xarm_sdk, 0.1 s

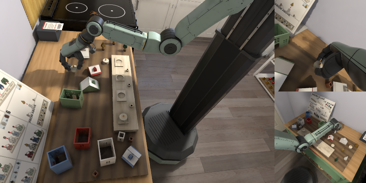R 666 -342 61, 1 0 -100, 92 -39 0, 28, tips 20 32 148, 31 79 150, 8 78 150, -14 51 68. Base. Camera 765 324 695, -41 -47 -78, -86 49 15
arm.set_servo_cartesian([665.7, -341.8, 60.8, 179.7, -0.2, 67.1])
arm.set_gripper_position(205)
arm.move_thumb(19.7, 31.8, 148.5)
arm.move_index(30.6, 79.1, 150.3)
arm.move_middle(8.1, 78.2, 149.5)
arm.move_ring(-13.5, 50.5, 68.5)
base.move(0.0, 0.0, 0.0)

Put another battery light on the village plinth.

arm.set_servo_cartesian([665.9, -341.5, 92.3, 179.8, -0.2, 67.1])
arm.set_gripper_position(99)
arm.move_thumb(20.5, 42.1, 146.1)
arm.move_index(29.9, 73.7, 148.6)
arm.move_middle(7.9, 74.1, 148.1)
arm.move_ring(-13.5, 50.8, 67.7)
